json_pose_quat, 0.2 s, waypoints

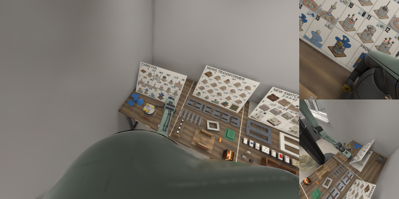R 566 -319 19, 7 8 -99, 76 -64 0, 6, tips 19 38 148, 21 74 149, 8 53 82, -13 49 73. Base. Head -17 57. Camera 97 -21 1001, 52 -16 -84, -30 -95 0
{"arm": {"position": [0.566, -0.319, 0.019], "rotation": [0.022, -0.906, -0.421, -0.047], "gripper": 0.006, "thumb": [0.019, 0.038, 0.148], "index": [0.021, 0.074, 0.149], "middle": [0.008, 0.053, 0.082], "ring": [-0.013, 0.049, 0.073]}, "base": [0.000, 0.000, 0.000], "head": [-0.302, 1.001]}

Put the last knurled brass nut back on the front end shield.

{"arm": {"position": [0.565, -0.318, 0.028], "gripper": 0.000, "thumb": [0.020, 0.048, 0.146], "index": [0.022, 0.066, 0.147], "middle": [0.008, 0.053, 0.079], "ring": [-0.013, 0.050, 0.070]}}
